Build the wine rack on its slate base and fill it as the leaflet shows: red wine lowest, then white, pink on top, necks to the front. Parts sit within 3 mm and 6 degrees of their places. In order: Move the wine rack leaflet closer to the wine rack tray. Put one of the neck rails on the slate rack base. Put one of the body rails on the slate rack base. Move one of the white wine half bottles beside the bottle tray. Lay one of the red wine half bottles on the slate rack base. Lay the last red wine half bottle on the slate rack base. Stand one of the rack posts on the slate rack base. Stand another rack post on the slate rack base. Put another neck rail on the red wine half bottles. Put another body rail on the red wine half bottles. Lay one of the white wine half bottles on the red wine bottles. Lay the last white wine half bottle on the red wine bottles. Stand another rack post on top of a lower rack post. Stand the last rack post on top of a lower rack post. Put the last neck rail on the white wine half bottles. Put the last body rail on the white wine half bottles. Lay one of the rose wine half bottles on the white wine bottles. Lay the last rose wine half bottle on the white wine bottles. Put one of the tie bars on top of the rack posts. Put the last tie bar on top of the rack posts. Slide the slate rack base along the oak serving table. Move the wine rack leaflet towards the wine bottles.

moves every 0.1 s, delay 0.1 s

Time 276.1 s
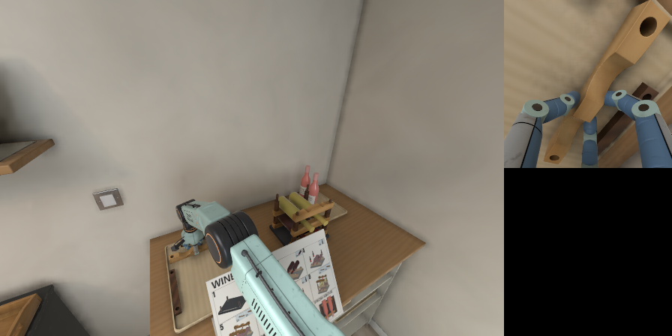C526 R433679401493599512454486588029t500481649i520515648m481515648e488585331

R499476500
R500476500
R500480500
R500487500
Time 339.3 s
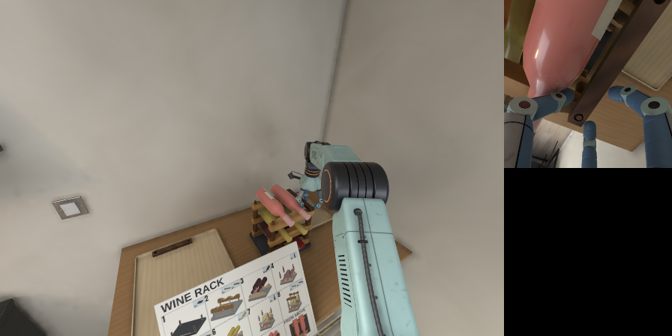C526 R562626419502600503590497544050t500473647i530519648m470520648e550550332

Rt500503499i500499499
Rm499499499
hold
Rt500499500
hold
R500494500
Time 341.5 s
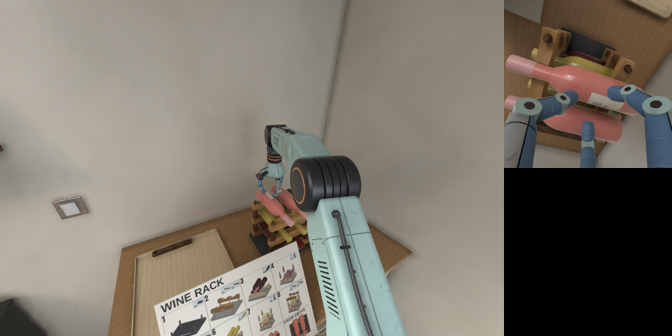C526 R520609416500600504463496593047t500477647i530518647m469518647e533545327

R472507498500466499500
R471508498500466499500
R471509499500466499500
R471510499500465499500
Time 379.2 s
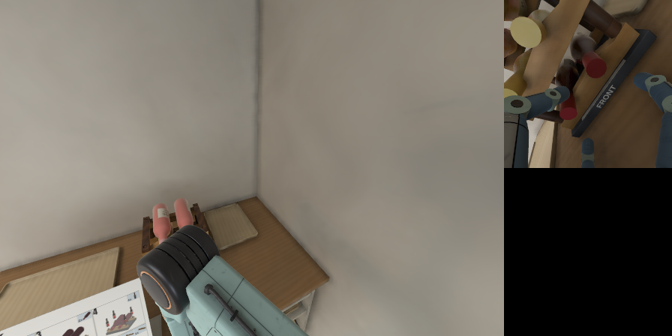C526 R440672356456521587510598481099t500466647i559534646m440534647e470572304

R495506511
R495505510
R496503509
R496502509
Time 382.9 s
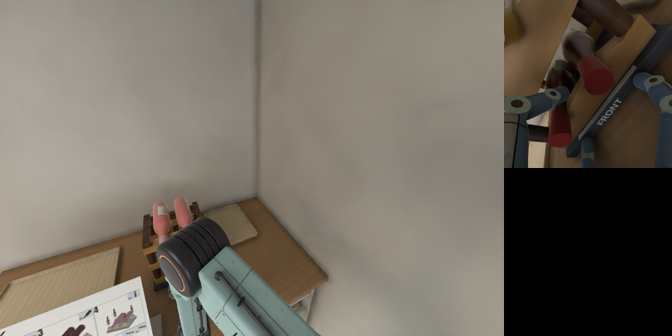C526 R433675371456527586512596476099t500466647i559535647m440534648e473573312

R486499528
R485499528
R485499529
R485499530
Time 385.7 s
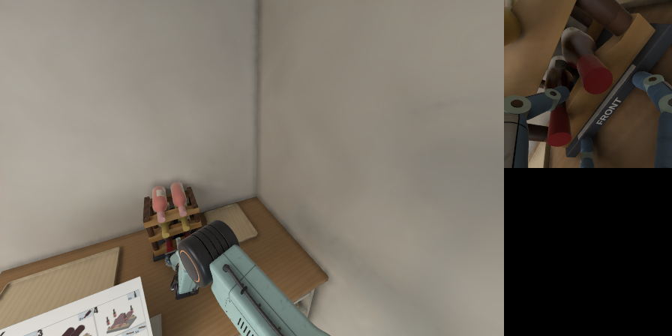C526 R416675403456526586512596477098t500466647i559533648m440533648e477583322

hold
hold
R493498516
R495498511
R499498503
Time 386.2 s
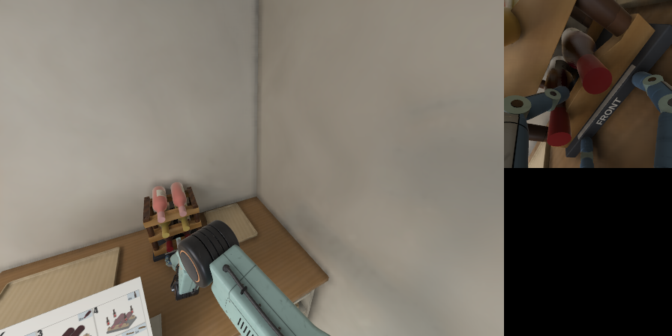C526 R417675402456526586512597477098t500466647i559533648m439533649e477584321

R504497494i501502498m500503497
R509493484i502506496m496510495
R513493474i501511496m498513495
R513492472i501504499m500503498
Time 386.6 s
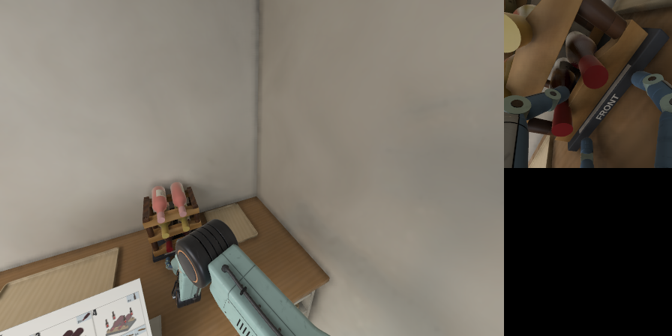C526 R420673396456522587510598481100t500466647i559534646m438536646e477582319

R496501508500500500500i500500501m503497501 B500500500
R491505520
Ri499498501m502497501
hold
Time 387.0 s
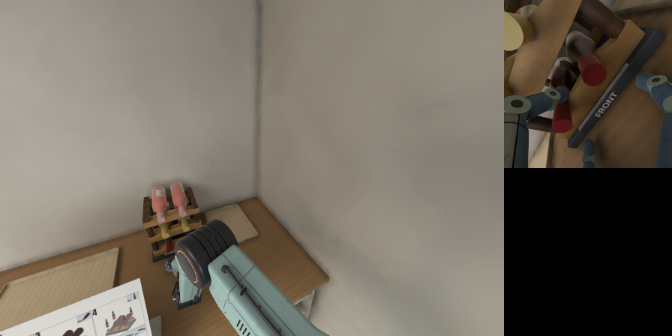C526 R420674396456522587510598481100t500466646i560536646m440536646e477582318

hold
R502498494
R506496488
R511493479
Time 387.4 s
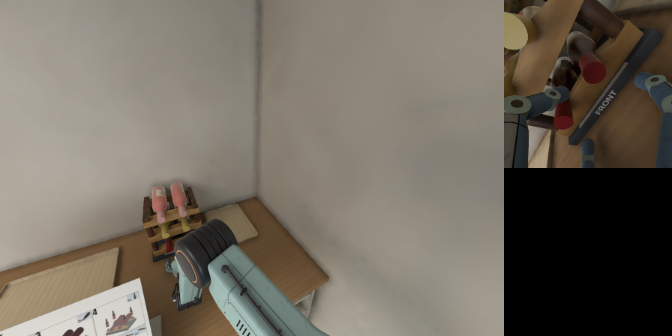C526 R420673395456521587510598481099t500466647i560535647m441535646e477581319

R514491473
R512490476
R509487482499500500500
R506475488497501499500
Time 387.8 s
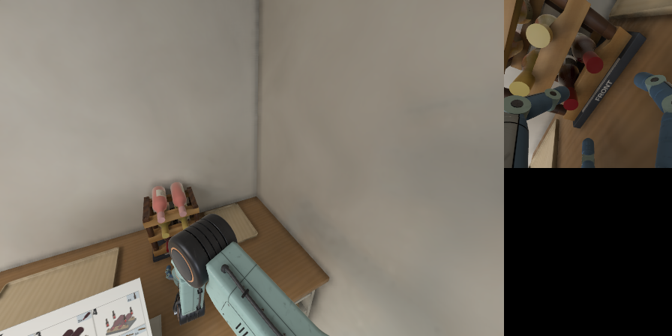C526 R426669384456522587510598481099t500466647i560535647m441535646e477574315

R504462491495501497500
R504453487492500494500
R505447481489499492500
R505444475486500492500
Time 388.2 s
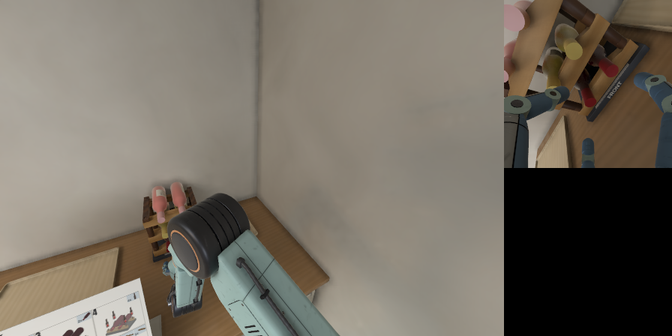C526 R428656380457530585514596474099t500466647i560535647m441535646e483557308

R504447471483503494500
R501452469479506501500
R498458469478510508500
R497466473478514513500
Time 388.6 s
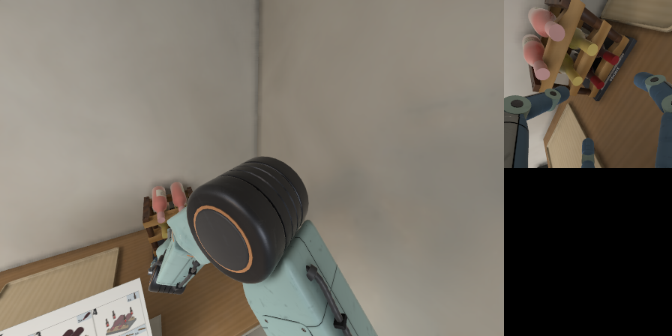C526 R430632366463554576515584448099t500466647i560534647m440535646e500533292

R496471476479517515500
R497476478480519515500
R497478479481520514500
R498477477481521513500
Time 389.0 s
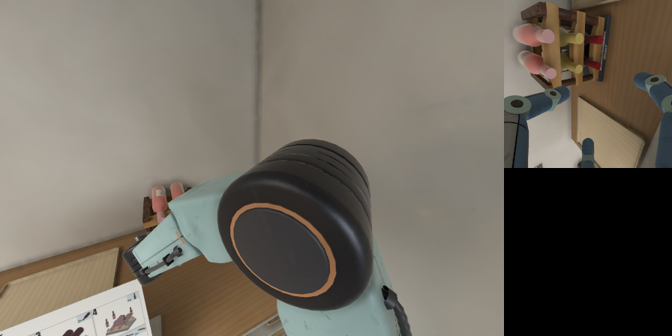C526 R429620355468568566482564425099t500466647i560534647m440535646e510525283

R498476473481519510500
R497473466481516505500
R495470457480512499500
R492468451480504493500
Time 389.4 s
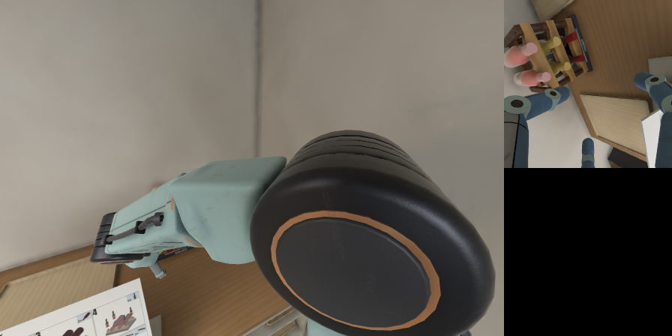C526 R429611344474579556456542420099t500466647i560534647m440535646e516522277

R489468447480495488500
R486471446480487486500
R484474446481481485500
R482478446481477485500
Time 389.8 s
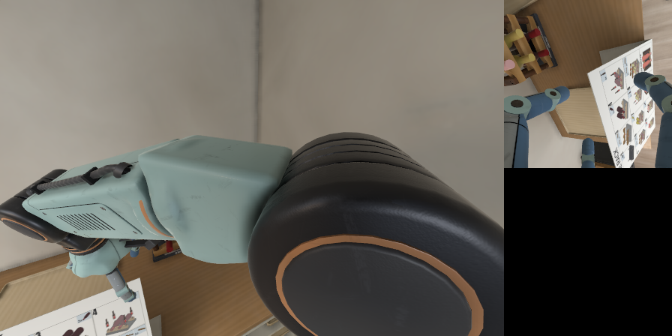C526 R424596318486595527469522408099t500466647i560534647m440534646e515521274

R480482447481474486500
R479489451481472488500
R477495452481471490500
R473503454482473493500
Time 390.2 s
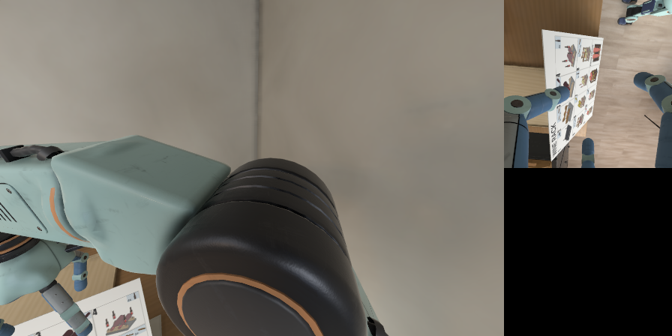C526 R416589295501600498510498400099t500466647i560534647m440534646e502526275

R470511456484475496500
R470520463488480498500
R474526473492487499500
R481527482
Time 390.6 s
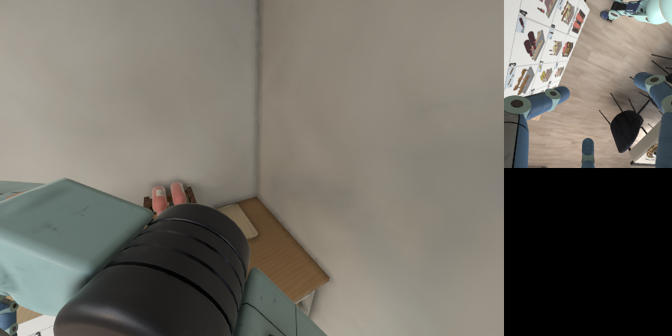C526 R404595277510598481540478411099t500466647i560534647m440534646e486537274

R488524490498498500500
R494518496
R498512499
hold
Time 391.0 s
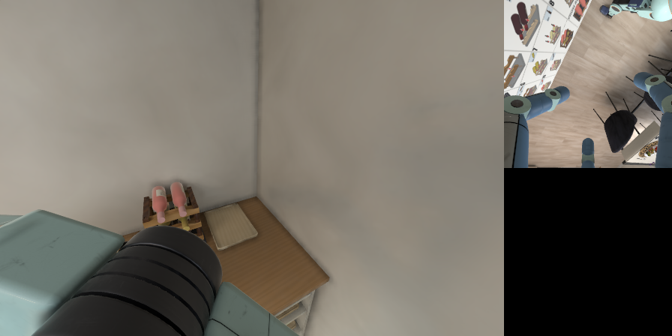C526 R400604273511597478544475413099t500466647i560534647m440534646e479543273

R500502500
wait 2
B501500500
B510502500
B524505500
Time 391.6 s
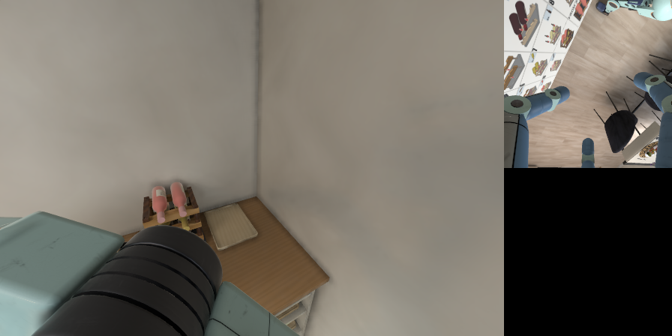C526 R400605273511597478544476413099t500466647i560534647m440534646e479543274

B538508500
R496502505 B546509500
B544509500
B533506500
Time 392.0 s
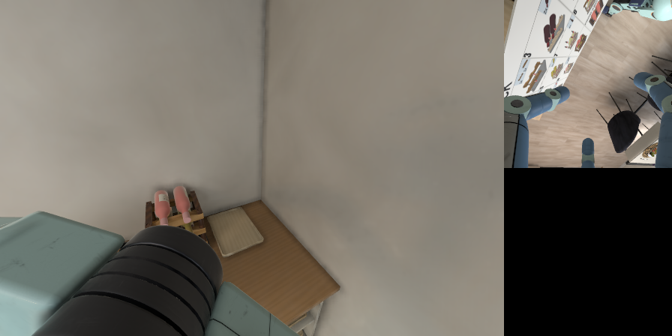C526 R400605273511597478543476413099t500466647i560534647m440534646e479543273

B517503500
hold
hold
hold
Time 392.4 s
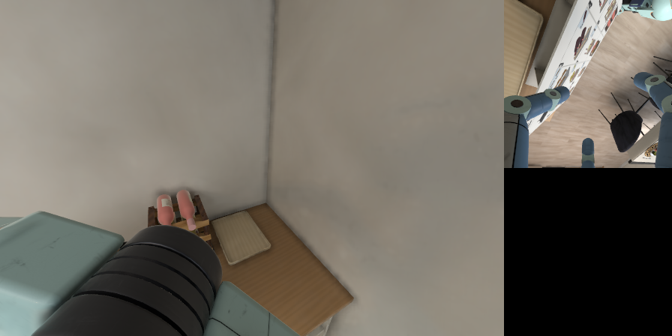C526 R400605273511597478543475413099t500466647i560534647m440534646e479543273

hold
hold
hold
hold
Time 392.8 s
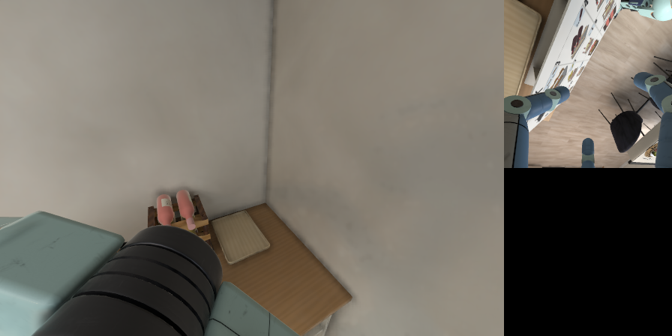C526 R400605273511597478543475413099t500466647i560534647m440534646e479543273

R498499504
R495499511500501500500
R490501520
R487503527
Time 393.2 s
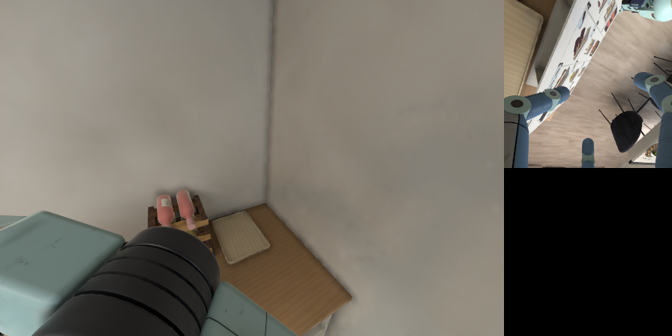C526 R399605275511597478543475413099t500466647i560534647m440534646e478544274

R486505529
R486505527
R489505521
R493505514501499500500
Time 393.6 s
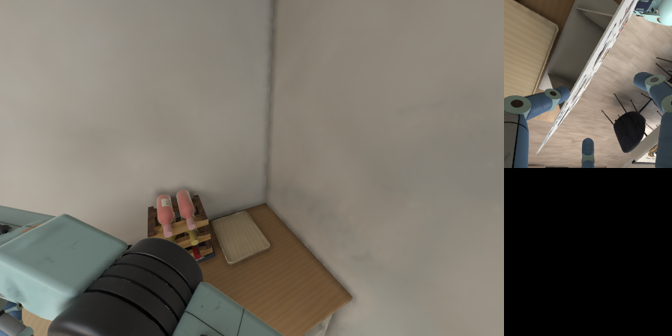C526 R394606286511597478543475413099t500466647i560534647m440534646e470555280

R496507509
R497510505
R499511501
R501511497
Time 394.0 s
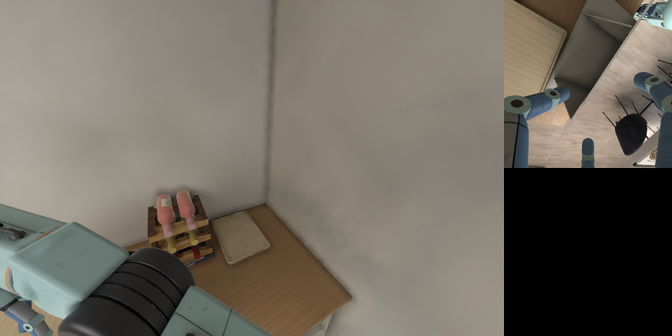C526 R391609292511597479544476413099t500466647i560534647m440534646e467561282

R502508496
R501506496
hold
R500501500
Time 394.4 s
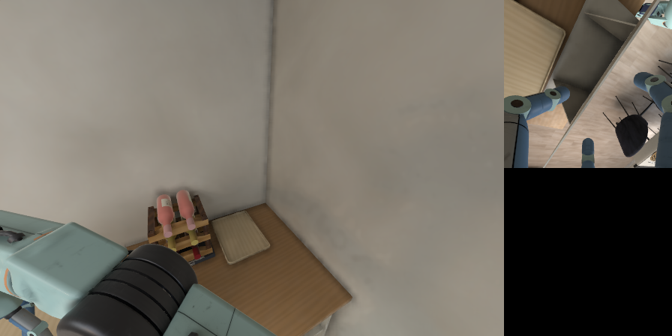C526 R391613290511597479544476413099t500466647i560534647m440534646e468559282

hold
hold
R501505497499500500500t500491500i495497500m506496500
R501510494497500499500i490494500m511493500
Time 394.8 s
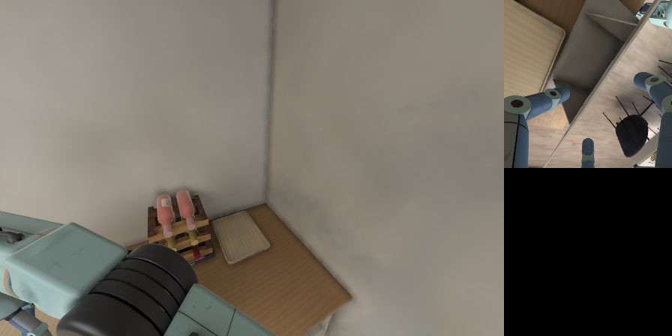C526 R391613290511597479543476413099t500466647i560534647m440534646e468559282

R501518490492500496500i490494500m512493500
R502524488487501494500i490494500m511494500
R504528488485501493500i489494500m511494500
R505527489486500493500i489494500m511494500
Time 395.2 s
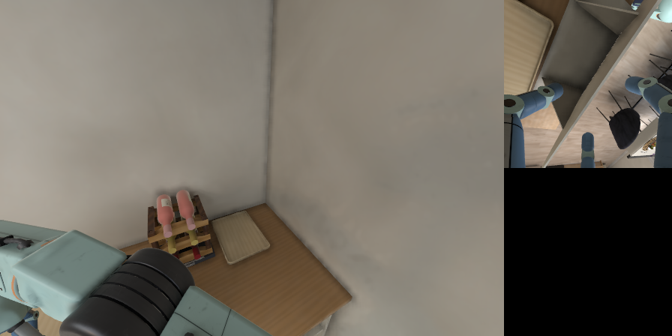C526 R392619287515594471542467416089t500457647i551529647m451528646e466563283

R504525492490500495500i491495500m505497500
R502520495i496498500m504497500
R502514497t500502500i498499500m502499500
R501508498t500507499i494496499m508495499
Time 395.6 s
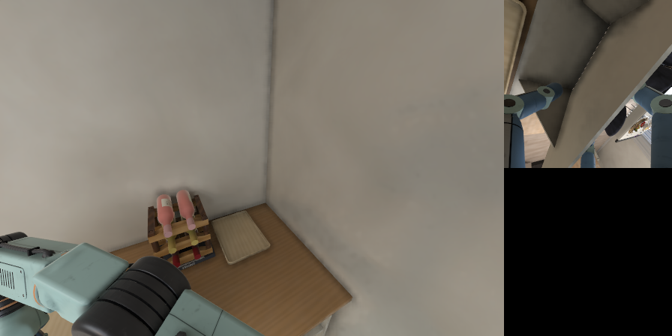C526 R394630282522587455538450422073t500457647i539523647m461523646e463570286

R501503499t500503500i496498500m503499500
R500501500t500498500i499500500m500500501
Rm497502501
R500500500i502501500
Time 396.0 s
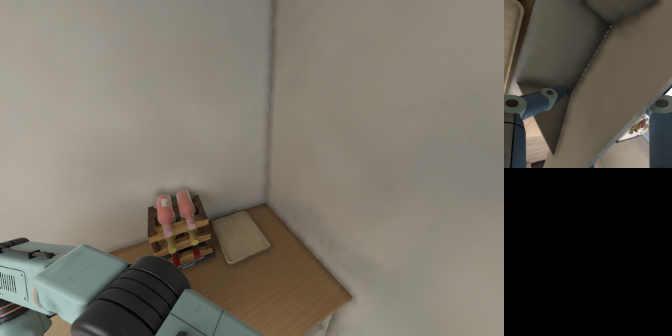C526 R394633282522587455538450422065t500460646i535521646m465520646e463569286

hold
Rt500510500i491495500m509495500
Rt500512504
Rt500520499i492495500
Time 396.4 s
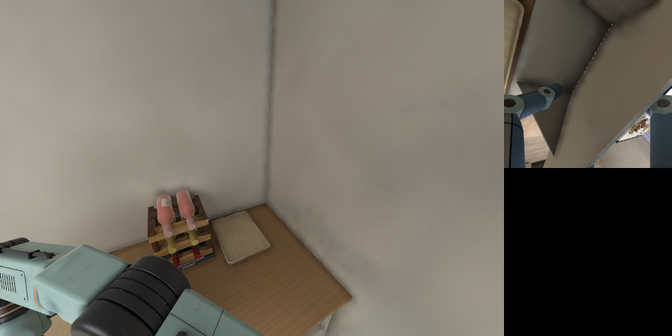C526 R394633282522587455538450422067t500459646i536521646m464521647e463569286

Rt500521497
Rt500525493
Rt500522493
Rt500520492
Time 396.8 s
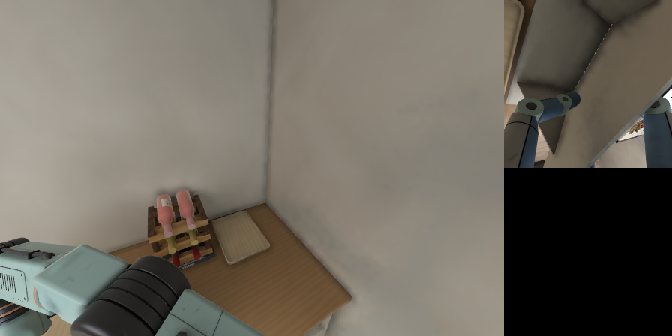C526 R394633282522587455538450422038t500484645i528516646m472516647e463569286

Rt500517492
Rt500514493
Rt500516492m500499500
Rt500516492i500497500m500497499
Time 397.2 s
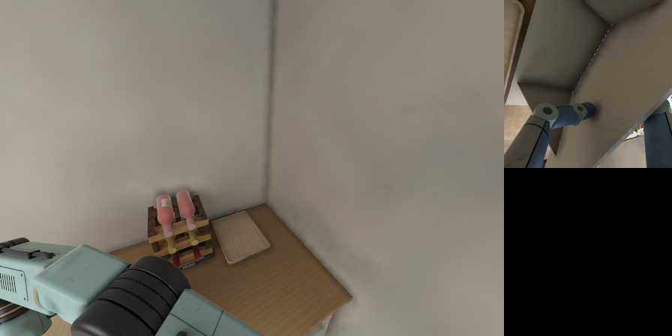C526 R394633282522587455538450422029t500502639i528517647m472517647e463569286

Rt500518488i499494500m500493499
Rt500518484i499490499m500489498
Rt500510491i499485499m501484498
R501498498t500504495i498481497m502481497
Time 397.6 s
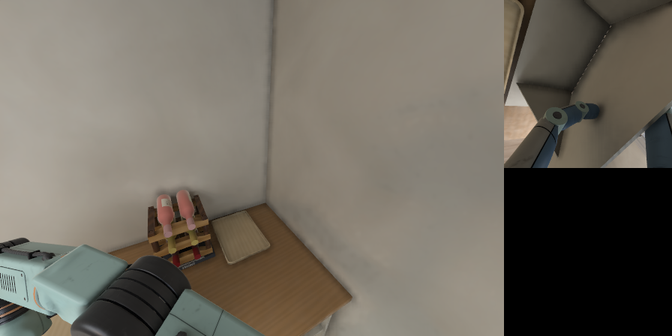C526 R394633281522587455538450422036t500508640i528521647m472521647e463569286

R502497496
R504495493
R505492490
R506489487
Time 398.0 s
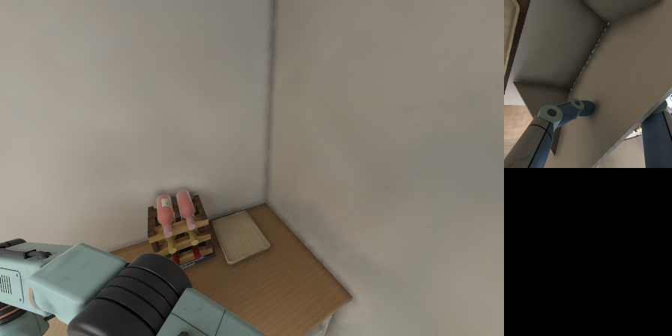C526 R395632279522587455538450422027t500501642i528514647m472514647e464567285

R507487487
R508487487
R510488489
R515491497
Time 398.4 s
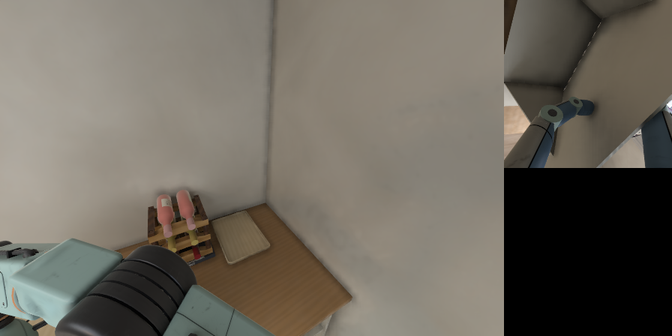C526 R398627274522587455538450422026t500500642i528513647m472513647e468559282

R521494506
R527497512
R531498515
R534499518
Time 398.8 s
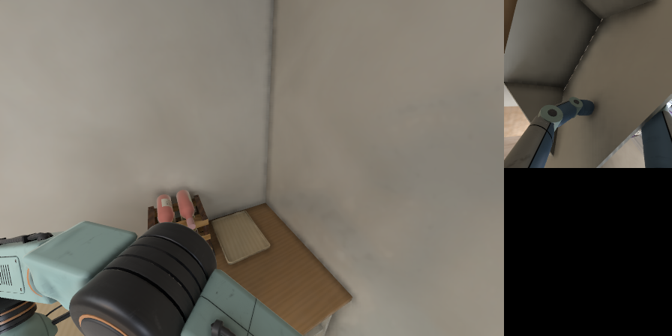C526 R408625276522587455538450422026t500500642i528513647m472513647e475550282

R537499519
R539499520
R539499520
R540499520
